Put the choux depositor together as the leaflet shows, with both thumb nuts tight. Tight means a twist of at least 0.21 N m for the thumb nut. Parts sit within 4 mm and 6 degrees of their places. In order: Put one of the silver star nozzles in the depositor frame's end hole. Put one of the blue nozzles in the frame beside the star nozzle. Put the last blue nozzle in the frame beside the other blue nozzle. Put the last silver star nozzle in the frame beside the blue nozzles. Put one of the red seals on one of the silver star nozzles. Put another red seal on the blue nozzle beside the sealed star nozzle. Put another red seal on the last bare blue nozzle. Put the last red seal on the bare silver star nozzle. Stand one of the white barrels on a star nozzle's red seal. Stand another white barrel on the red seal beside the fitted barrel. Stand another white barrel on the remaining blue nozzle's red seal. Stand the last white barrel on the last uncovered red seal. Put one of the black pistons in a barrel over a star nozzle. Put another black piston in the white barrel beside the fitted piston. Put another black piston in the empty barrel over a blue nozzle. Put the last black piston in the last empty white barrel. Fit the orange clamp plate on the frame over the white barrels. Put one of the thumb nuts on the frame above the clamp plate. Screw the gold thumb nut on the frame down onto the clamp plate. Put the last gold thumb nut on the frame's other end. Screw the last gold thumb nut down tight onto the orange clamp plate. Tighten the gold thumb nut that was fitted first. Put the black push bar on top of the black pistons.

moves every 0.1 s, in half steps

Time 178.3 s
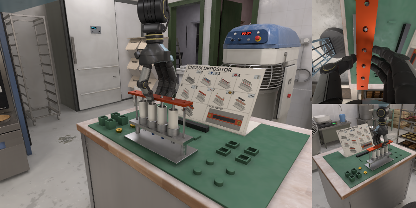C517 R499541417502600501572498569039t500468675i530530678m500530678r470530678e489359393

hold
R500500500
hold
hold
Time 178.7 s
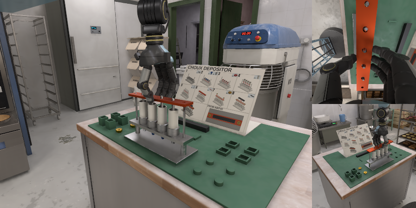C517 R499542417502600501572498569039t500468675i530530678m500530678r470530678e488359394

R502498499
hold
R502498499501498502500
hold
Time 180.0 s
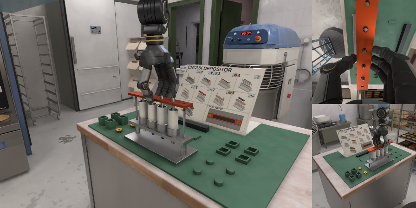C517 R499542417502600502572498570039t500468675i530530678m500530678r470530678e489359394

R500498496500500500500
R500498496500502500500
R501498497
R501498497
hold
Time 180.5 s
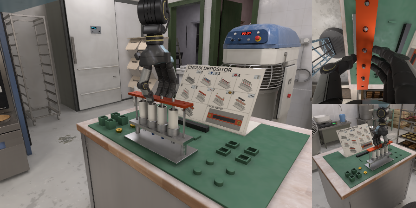C517 R499542417502600502572497569039t500468675i530530678m500530678r470530678e489359393

hold
R500498500
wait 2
R500508500
R500518500
R500524500
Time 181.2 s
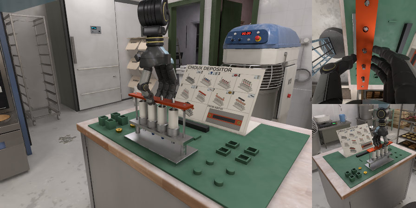C517 R499544417502600501572498569039t500468675i530530678m500530678r470530678e489361395

R500524500t500513496i500492498m500492498r500492498
R499516498t500505499i500497500m500497500r500497500
R500506500t500499500i500501500m500501500r500501500
R500504500
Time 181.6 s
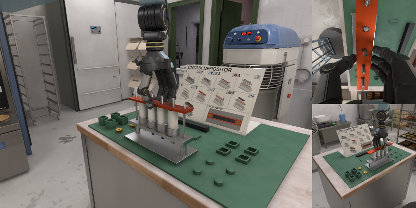C517 R499547417502600502572497569040t500468675i530530678m500531678r470531679e490364397

Rt500499500i500501500m500501500r500501500
Ri500501500m500501500r500501500
Rt500497500i500503500m500503500r500503500
Rt500494500i500506500m500506500r500506500
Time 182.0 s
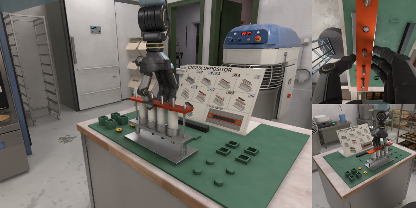C517 R499547417502600501572498569044t500466676i530532678m500533678r470533679e490364397

Rt500493500m500505500
Rt500496500
Rt500503500i500497500m500497500r500496499
R499496498t500507500i500495500m500495500r500494499
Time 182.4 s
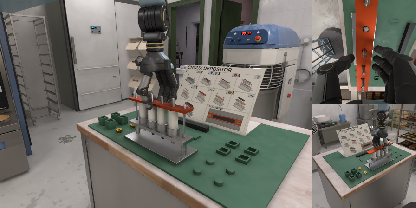C517 R499547417502600502572498569053t500461676i530537678m500537678r470537678e490364397

Rt500510500i500495500m500495500
R500496500t500505500i500495500m500495500r500495500
Rt500504500i500495500m500495500r500496500
Rt500503499i500498499m500498499r500498499
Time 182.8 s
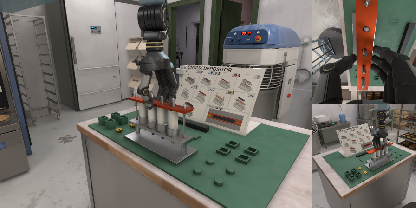C517 R499547417502600502572498569042t500467676i530532678m500532678r470532678e490364396

Rt500511497i500496499m500495499r500496499
R500500500t500519494i500492498m500492498r500492498
R503502501t500520494i500491498m500491498r500491498
R503502501500498500500t500519494i500490498m500489498r500489498
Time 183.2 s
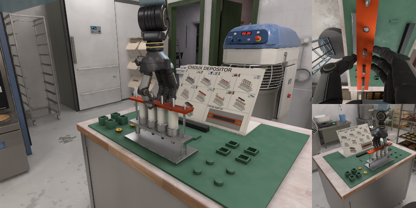C517 R499547417502600502572498569039t500469675i530531678m500531678r470531678e490364397

Ri500489497m500489497
R502500499
R500500500r500490497
R498500501
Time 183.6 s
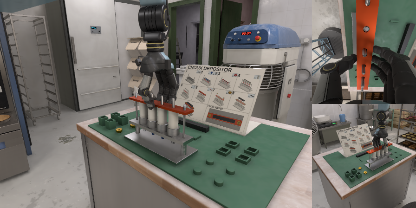C517 R500547417502600502572498570038t500469675i530531678m500531678r470531678e491364397

hold
R499500498
R499500498500502500500
hold
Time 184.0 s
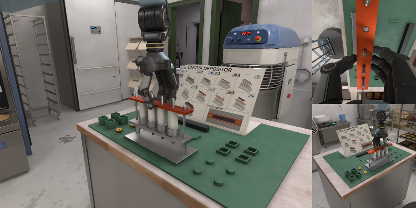C517 R499547417502600502572497569038t500469675i530531678m500531678r470531678e490364397

R500500500500500500500
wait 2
Rt500513496i500493498m500493498r500493498
Rt500504499i500498500m500498500r500498500
R499498498t500499500i500501500m500501500r500501500
hold
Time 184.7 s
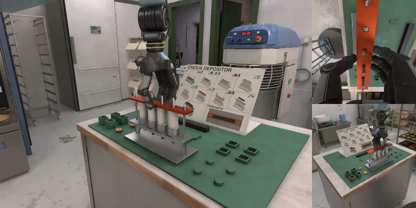C517 R499547417502600502572497569040t500468676i530531678m500531678r470532678e490364397

R500498500i500501500m500501500r500501500
R502496499t500499500i500501500m500501500r500501500
R502488499t500497500i500503500m500503500r500503500
R500478500t500493500i500505500m500505500r500505500
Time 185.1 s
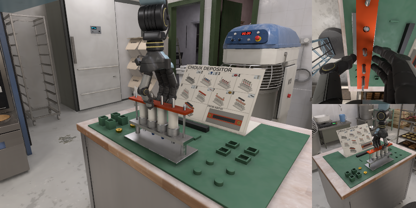C517 R499546417502600502572497569044t500466676i530533678m500533678r470534678e490363396

R500472500t500493500
R500474500t500496500r500502500
hold
R500494500
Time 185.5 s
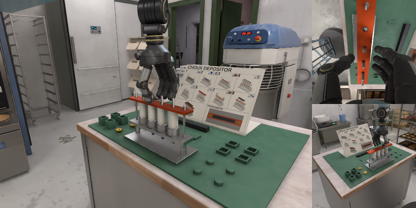C517 R499541417502600502572497569054t500461676i530537678m500538678r470537678e489359393

hold
R500500500
hold
Rt500497501i500505501m500503500r500505501
Rt500484505i500520502m500515504r500520502
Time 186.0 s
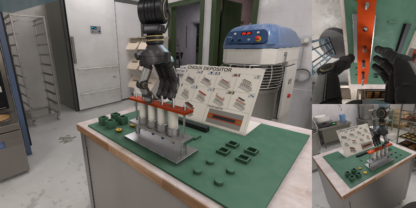C517 R499541417502600502572497569054t500461676i530538678m500538678r470537678e489359393

Rt500465505i500553498m500534504r500551499
Rt500453500i500568487m500544500r500567488
Rt500464497i500555483m500537496r500557482
Ri500537481
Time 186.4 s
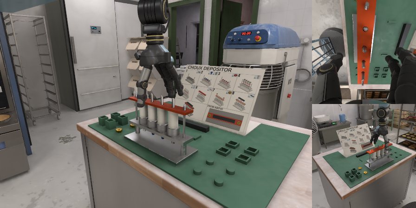C517 R499541417502600502572497569140t500419680i530604671m500582681r470604672e489359393

Rt500487495i500519487r500519487
Rt500492497i500511492r500512491
Rt500495498
R500496500t500502499m500497499
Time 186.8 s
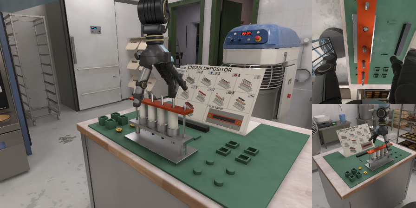C517 R499541417502600502572497569152t500407676i530622660m500590679r470623658e489359393

R499488503t500507500m500494499
R494480509500498500500t500510500m500491500r500501499
R487474520500496500500t500510500m500491500
R478474533500492500500t500510500m500490500
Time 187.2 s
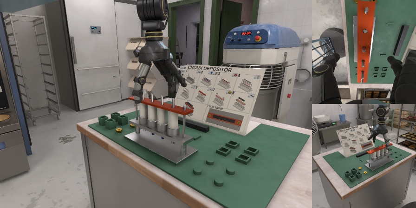C517 R498538419502600502571497570140t500417676i530623659m500580678r470624657e487357392

R471478544500490500500t500508500m500489500
R466484552500488500500t500507500m500489500
R464488555502486499500t500506500m500489500
R465492557502482499500t500506500m500489500
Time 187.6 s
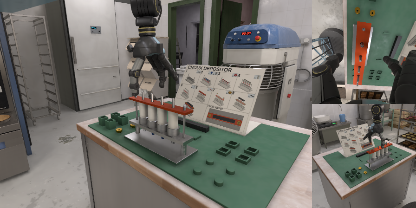C517 R492534429502600502565497576117t500426677i530623659m500567678r470625657e480355393

R462494557502482499500t500507500m500489500
R464496556500482500500t500508499m500489500
R462498557502480499500t500508499m500489500
R464500556502480499500t500509499m500488497
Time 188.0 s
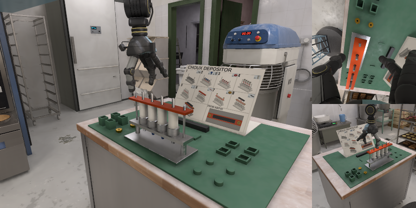C517 R485534439502600503556497583098t500433676i530623659m500555678r470625657e475357395

R464502556502482499500t500509500m500488493
R467510553502484499500t500509500m500489488
R469524548503484501500t500509500m500490485
R473536543503486501500t500509500m500490489
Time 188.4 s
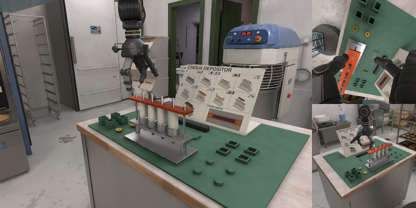C517 R477536451502600504544495590070t500444676i530623659m500537666r470625657e470362400

R476546536500490500500t500510496m500496494
R479554530500492500500t500511491m500497498
R483560525t500511486m500497499
R489562521503496501500t500511485
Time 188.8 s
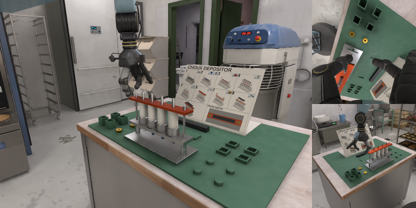C517 R473546458502600504538496592051t500458668i530623659m500532660r470625657e468372407

R491564515503496501500t500510490
R491564512t500503501i500501499m500495499r500498501
R492566510502498499500t500495504i500502498m500500501r500501500
R495566508t500498499m500501500
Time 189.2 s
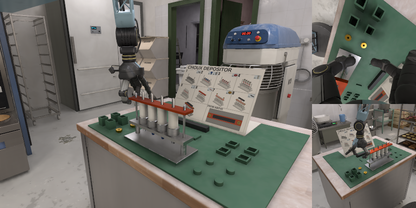C517 R471560460502600504536495593040t500464661i530622659m500528660r470623658e467384413

R496566505t500502497r500501499
R498566504t500504497m500501500
R498566504t500500499
R498560501t500504498i500500499m500492497r500498503
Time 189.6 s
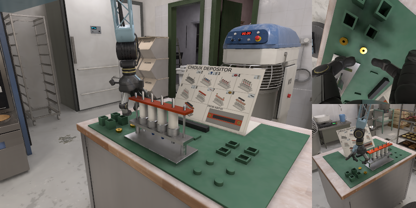C517 R470573462502600504536495593041t500466658i530622659m500530660r470624657e467396417

R500552500t500502499i500503497m500500501r500501500
R500540500t500502500i500504496m500502501
R500530500i500505496
R500518500i500505496m500502500
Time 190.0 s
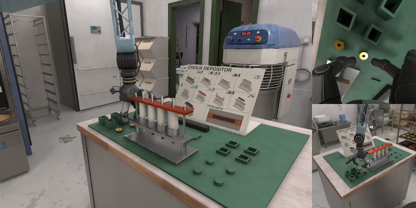C517 R470582462502600504536495593039t500467658i530622660m500530660r470625657e466404420

hold
Ri500501499
Ri500501499
hold
R502502499
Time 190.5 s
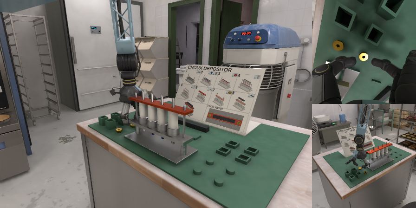C517 R470583462502600505536495593039t500468658i530623658m500530660r470625657e466405420

R502508499500498500500
R502518499
R500524500
R500526500t500502500m500498500
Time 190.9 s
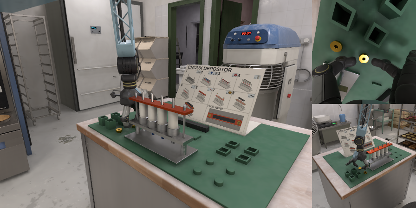C517 R470587462502600505535495593039t500468658i530623658m500530660r470625657e467408421

R500524500t500506500m500495500
R502520499t500509500m500491500
R500510500t500511500m500490500
Rt500499499i500501499m500499499r500499501
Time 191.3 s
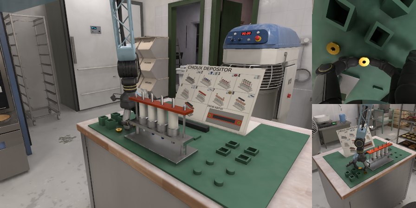C517 R470590462502600505535495593026t500474658i530623658m500524660r470625657e467411421

Rt500500498i500499501m500496497r500497503
R500502500t500502497i500495504m500491494r500493506
Rt500505497i500491507m500490495r500491507
Rt500507498i500491507m500490497r500492506
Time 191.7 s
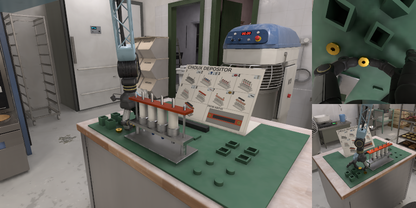C517 R470590462502600505535495593025t500474657i530618663m500522658r470619662e466412422

Ri500492506r500492506
Ri500492505r500492505
Rt500507498i500492505m500489496r500492505
Ri500492505r500492505
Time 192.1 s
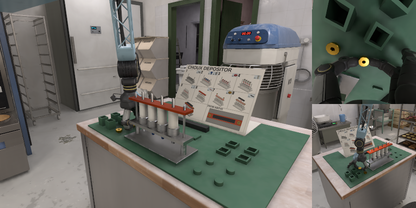C517 R470590462502600505535494593024t500475657i530609669m500522660r470609669e466412421

Ri500492505r500492505
hold
R501502497498500501500i500493504r500492505
hold
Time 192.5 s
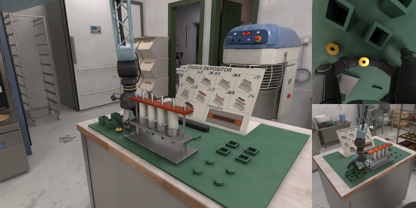C517 R470590462502600506535494593024t500475657i530607670m500522660r470606671e466411421

hold
R501498497i500493504
R501488497
R499462498
